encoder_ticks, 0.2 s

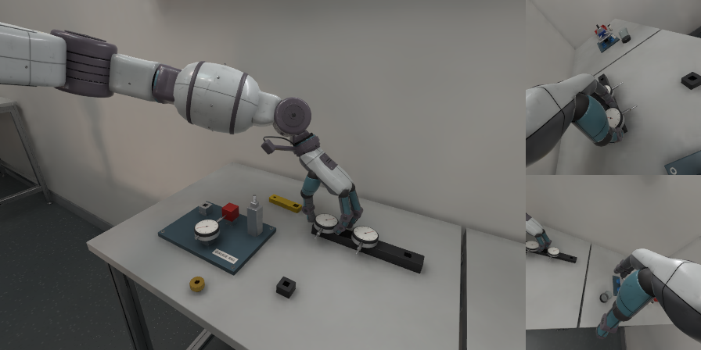R joints 78 62 -50 123 -124 86 -128, 655 -272 297, 0 0 -100, 100 0 0, 119, tips 21 -13 152, 30 130 154, 6 130 155. L joints 93 36 -93 75 106 -46 -41, 806 102 44, -1 0 -100, -36 93 0, 48, tips 22 -25 153, 30 -93 154, 5 -94 154. Torso joints 520. Camera 364 -251 439, 53 72 -45, 81 -59 0
2941,2750,1474,3443,639,3028,587,119,21,-13,152,30,130,154,6,130,155,3106,2458,988,2897,3255,1529,1579,48,22,-25,153,30,-93,154,5,-94,154,520

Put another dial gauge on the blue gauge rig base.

2943,2751,1476,3445,640,3029,588,119,21,-13,152,30,130,154,6,130,155,3130,2467,979,2916,3259,1523,1595,32,24,-50,147,30,-76,151,6,-85,151,519
